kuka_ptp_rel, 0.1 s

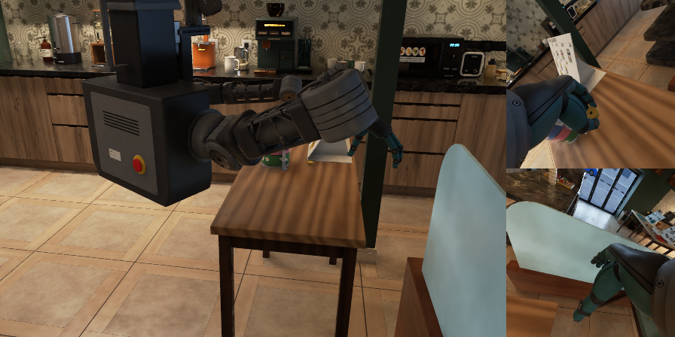R joints 30 118 -15 138 -97 90 -65, 362 -445 1053, 14 5 -99, 26 -96 -1, 96, tips 15 -12 123, 21 106 124, 4 106 125, -13 107 122. L joints 86 6 -81 74 48 -86 73, 638 -56 954, 0 -1 -100, -99 -14 0, 20, tips 15 -28 124, 23 -63 125, 6 -63 125, -10 -42 56. Torso joints 415. Base. Camera -628 -878 1438, 70 60 -38, 65 -76 0

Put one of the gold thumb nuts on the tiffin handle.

L: PTP_REL {A1 1.41, A2 0.80, A3 0.98, A4 -0.61, A5 0.49, A6 -2.58, A7 0.12}
L: GRIP(5.5)
